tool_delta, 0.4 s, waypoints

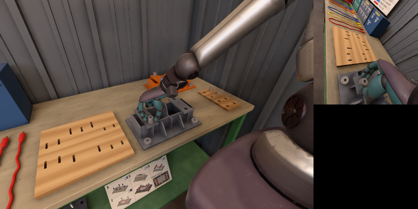R -24 351 428, -2 100 -1, -97 -2 25, 25, tips 14 23 124, 25 63 125, 6 64 125, -10 42 57, -22 41 51. Base. Camera 434, 0 56 83, 100 -1 0

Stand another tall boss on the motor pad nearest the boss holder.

R485491463500499500505t501501500i499506500m500505500r500497506l501499505 B500500500
